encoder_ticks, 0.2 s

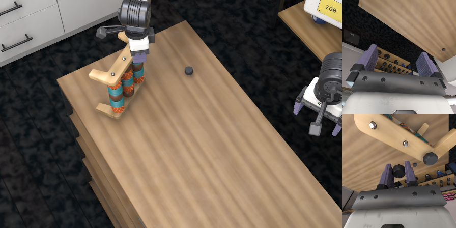R joints 82 67 -75 92 87 -97 -112, 522 -460 244, 0 0 -100, -69 -72 0, 28. L joints 92 24 -65 96 95 -115 73, 508 89 385, 0 0 -100, 0 -100 0, 94. Torso joints 356. Camera 1292 206 1516, -44 -31 -85, -58 81 0
2977,2806,1195,3096,3033,940,779,28,3093,2322,1304,3138,3125,740,2880,94,356

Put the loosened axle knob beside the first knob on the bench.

2938,2867,1198,3230,3044,969,964,16,3093,2322,1303,3138,3125,740,2880,94,356
